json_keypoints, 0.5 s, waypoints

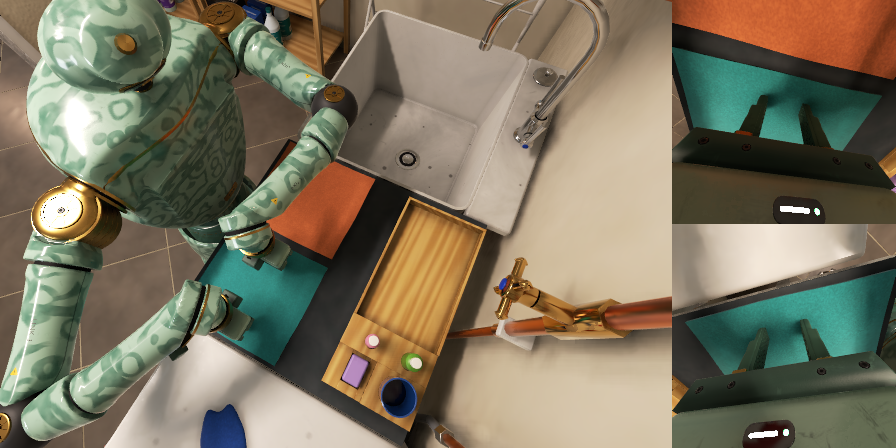R 386 -279 15, -1 -1 -100, -100 4 0, 45. L 390 -128 17, 1 0 -100, 100 -4 1, 44. Base. Camera 622 -225 745, -18 30 -94, 90 44 -3
{"right": {"points": [386.5, -277.6, 135.4, 418.4, -280.0, 15.3, 353.3, -277.4, 15.6]}, "left": {"points": [388.8, -128.4, 137.2, 421.7, -129.3, 17.3, 357.3, -127.0, 17.0]}, "base": [0.0, 0.0, 0.000]}

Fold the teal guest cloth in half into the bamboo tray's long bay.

{"right": {"points": [387.6, -277.0, 133.3, 414.9, -280.2, 12.9, 356.9, -277.5, 13.7]}, "left": {"points": [389.0, -128.0, 133.2, 418.3, -128.8, 13.3, 360.8, -127.5, 13.0]}, "base": [0.2, 0.0, 0.000]}
